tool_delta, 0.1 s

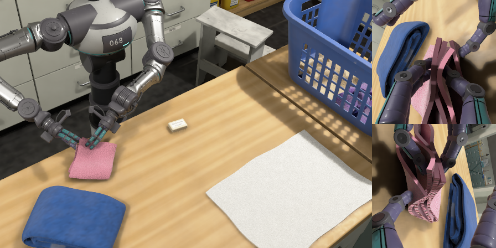R -259 1020 906, 82 38 -43, 16 -87 -47, 78, tips 0 -28 96, 8 63 89, -8 60 91. L -223 1019 914, -53 40 -75, -33 72 61, 5, tips 0 12 97, 8 -4 99, -8 -6 98. Camera 1076, 4 71 70, 100 -5 0

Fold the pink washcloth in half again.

R500500500500500500499t500500500i500500500m500500500 L500500500500500500508t500504499i500489498m500491498
